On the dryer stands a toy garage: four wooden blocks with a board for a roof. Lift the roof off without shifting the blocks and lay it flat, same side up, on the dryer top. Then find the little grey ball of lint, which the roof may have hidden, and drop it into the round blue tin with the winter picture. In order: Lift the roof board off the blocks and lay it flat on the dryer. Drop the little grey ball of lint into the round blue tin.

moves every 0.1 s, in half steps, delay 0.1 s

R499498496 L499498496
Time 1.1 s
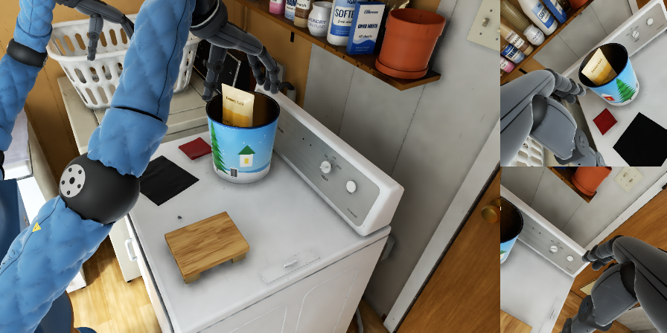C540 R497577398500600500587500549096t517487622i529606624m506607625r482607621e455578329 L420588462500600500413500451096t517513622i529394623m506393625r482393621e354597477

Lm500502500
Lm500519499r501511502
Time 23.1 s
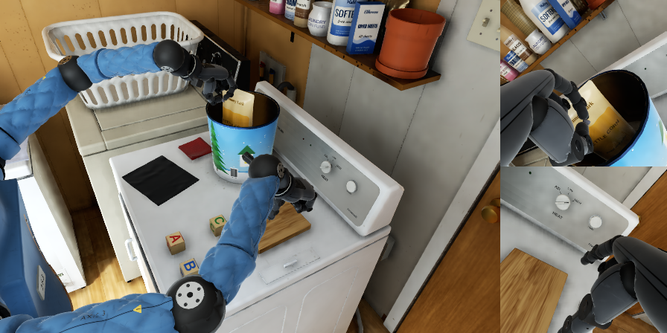C540 R532664404496599510590499544065t517491623i529601625m506544575r487540567e483625315 L486625473517597517430525433000t517465606i525446608m506455565r487458558e386606469

L507500513
L501498501
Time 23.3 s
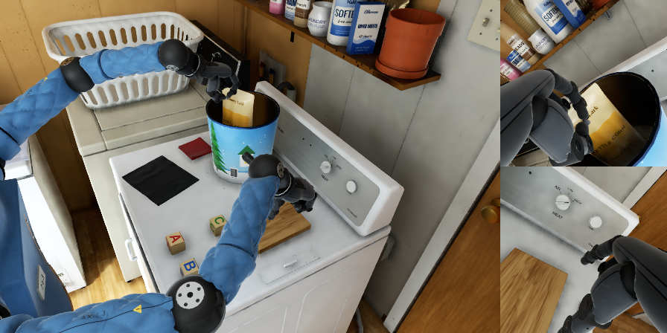C540 R532664404496599510590499544065t517491623i529601625m506544575r487540567e483625315 L488625476518597518430525433000t517465606i525446608m506455565r487458558e387607468

hold
hold
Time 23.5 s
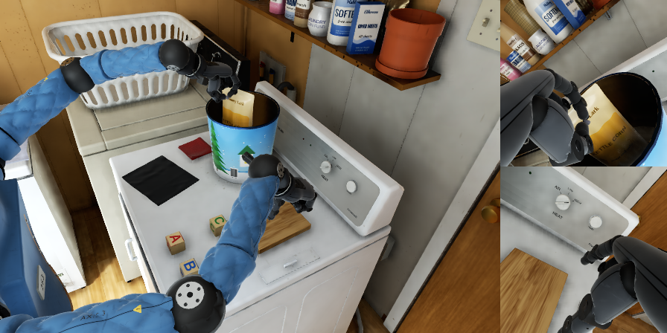C540 R532664404496599510590499544065t517491623i529601625m506544575r487540567e483625315 L488625476518597518430526433000t517465606i525446608m506455565r487458558e387607468

L497496497t500498500
L497494497500498500500t500499500i500501500
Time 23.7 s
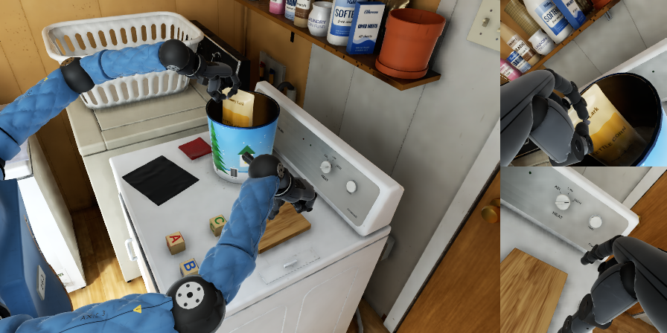C540 R532664404496599510590499544065t517491623i529601625m506544575r487540567e483625315 L488625476518597518430526433000t517465606i525446608m506455565r487458558e387607468

L497492497t500501500i500499500
L499490499i500499500
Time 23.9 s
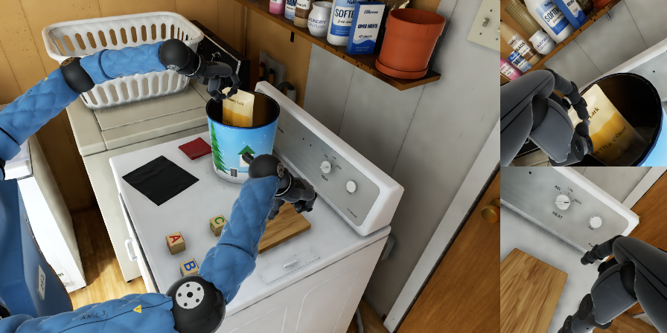C540 R532664404496599510590499544065t517491623i529601625m506544575r487540567e483625315 L488624476518597518431526432000t517465607i525446608m506455565r487458558e388607468

L497484497i500499500
L493478496
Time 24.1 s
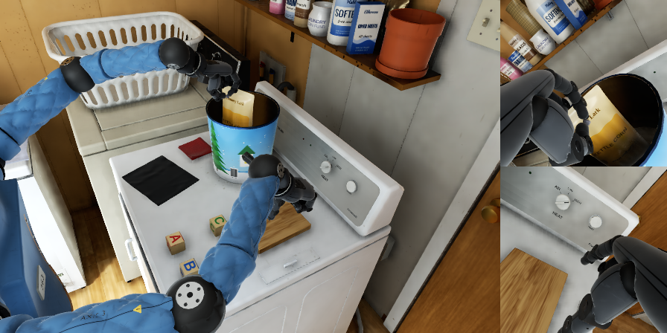C540 R532664404496599510590499544065t517491623i529601625m506544575r487540567e483625315 L488624476518597518431526432000t517465607i525445608m506455565r487458558e388606468

L479472490t500503500i500495500m500500502r500500501
L464472482i500496500m500501505r500501505
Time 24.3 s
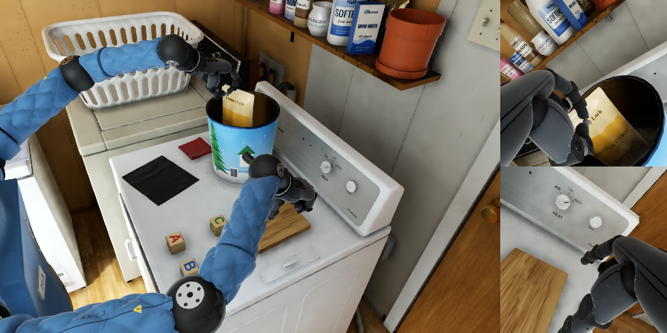C540 R532664404496599510590499544065t517491623i529601625m506544575r487540567e483625315 L488622476518597518431526432000t517466607i525445608m506455565r487458558e388605467

L443474472t500508502i501491501m500500506
L426478463t500503501i500497501m500500506r500501505e454486522
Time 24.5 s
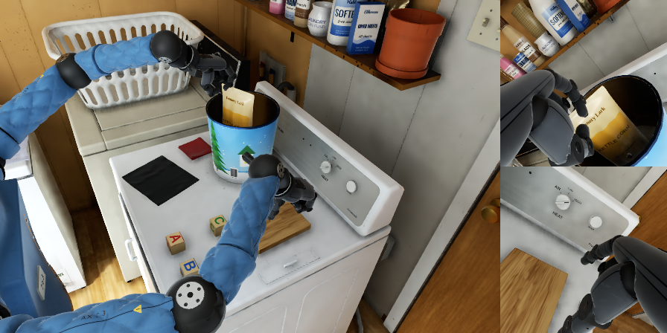C540 R532664404496599510590499544065t517491623i529601625m506544575r487540567e483625315 L483618473518597519431526432003t517468607i525441608m506456568r487459561e385604468

L416478458t500508502i500493501m500500505r500501504
L415480457t500503500i500497500
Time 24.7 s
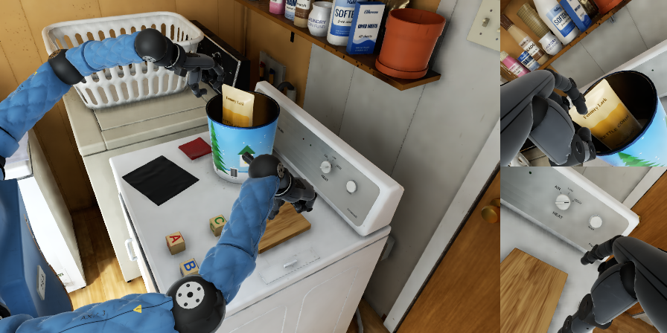C540 R532664404496599510590499544065t517491623i529601625m506544575r487540567e483625315 L474616469519596519431527433008t517471608i525437609m506455572r487459564e380603471

L422482461t501508500i501492500r500500502
L434484469t500502499i500498500r500500501
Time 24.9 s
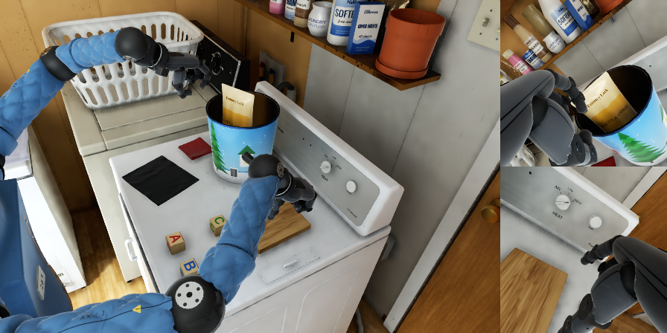C540 R532664404496599510590499544065t517491623i529601625m506544575r487540567e483625315 L466614465519596519431527433013t517475608i526434609m506456574r487460566e374602473

L454486475t500507501i500493500m500500501
L471492484t500506500i501493500
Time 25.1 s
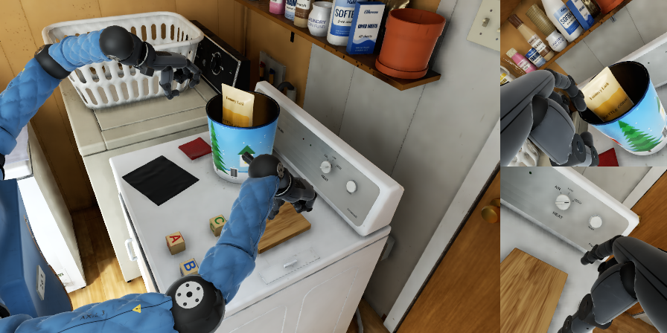C540 R532664404496599510590499544065t517491623i529601625m506544575r487540567e483625315 L460613463519596519431527433018t517478608i526431609m506456574r487460566e370601475

L486496491t500505500
Li500497500
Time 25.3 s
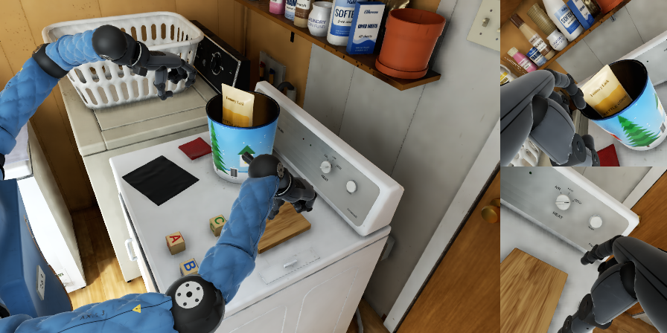C540 R532664404496599510590499544065t517491623i529601625m506544575r487540567e483625315 L457613461519596519431526432025t517482608i526426609m506456575r487460566e369601475

hold
hold
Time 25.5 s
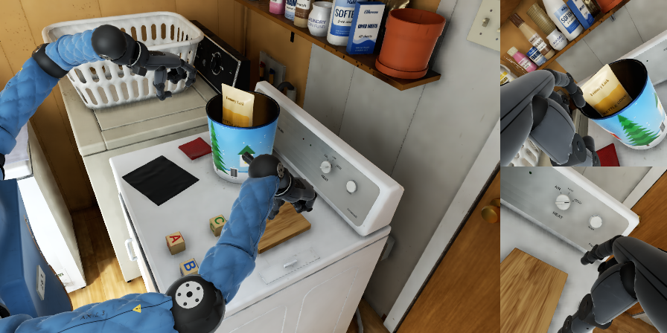C540 R532664404496599510590499544065t517491623i529601625m506544575r487540567e483625315 L457613461518597518431526432026t517483608i527424609m506456575r487460566e369601475

hold
hold
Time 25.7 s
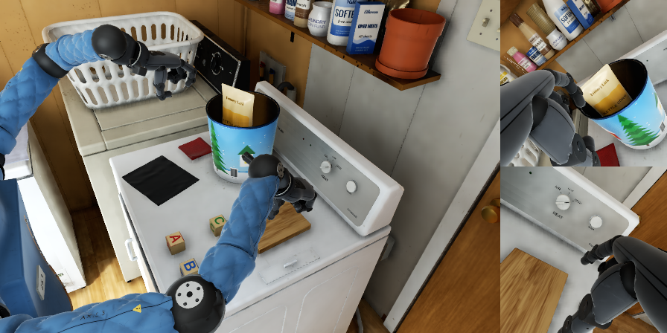C540 R532664404496599510590499544065t517491623i529601625m506544575r487540567e483625315 L457613461518597518431526432026t517483608i527424609m506456575r487460566e369601475

hold
hold
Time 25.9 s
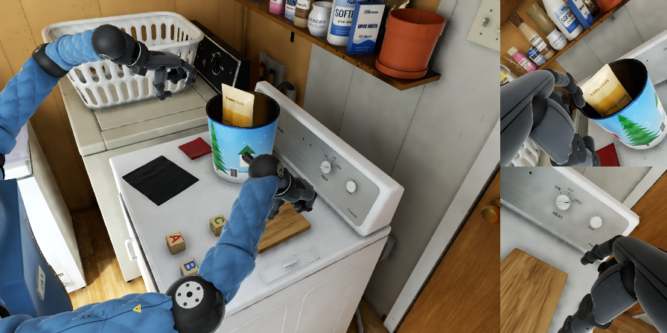C540 R532664404496599510590499544065t517491623i529601625m506544575r487540567e483625315 L457613461518597518431526432026t517483608i527424609m506456575r487460566e369601475

hold
hold
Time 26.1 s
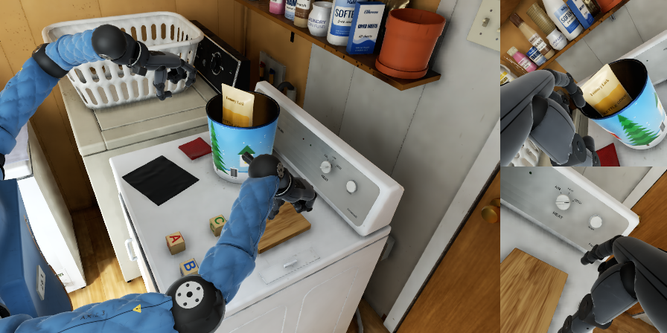C540 R532664404496599510590499544065t517491623i529601625m506544575r487540567e483625315 L457613461518597518431526432026t517483608i527424609m506456575r487460566e369601475

hold
hold
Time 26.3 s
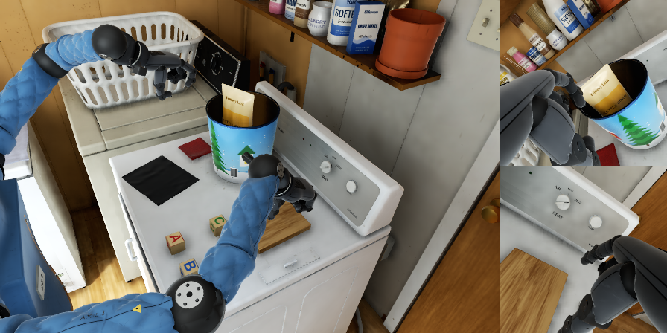C540 R532664404496599510590499544065t517491623i529601625m506544575r487540567e483625315 L457613461518597518431526432026t517483608i527424609m506456575r487460566e369601475

hold
hold
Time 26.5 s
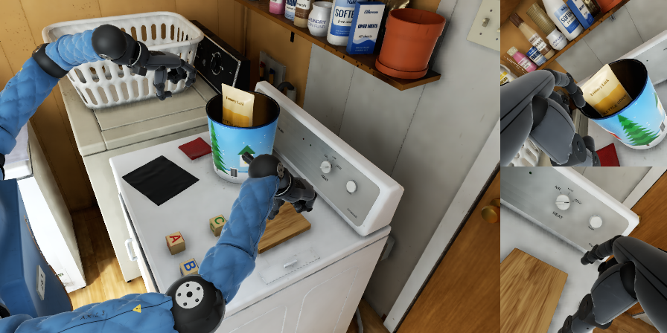C540 R532664404496599510590499544065t517491623i529601625m506544575r487540567e483625315 L457613461518597518431526432026t517483608i527424609m506456575r487460566e369601475

hold
hold
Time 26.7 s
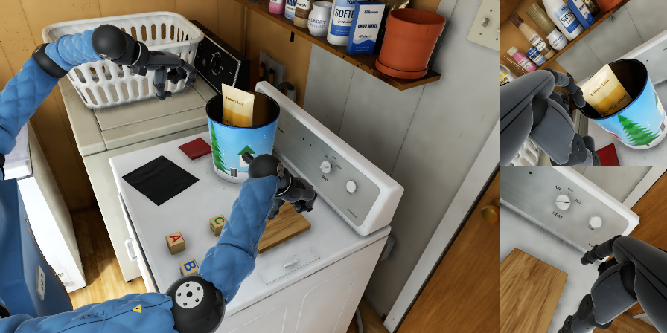C540 R532664404496599510590499544065t517491623i529601625m506544575r487540567e483625315 L457613461518597518431526432026t517483608i527424609m506456575r487460566e369601475

done
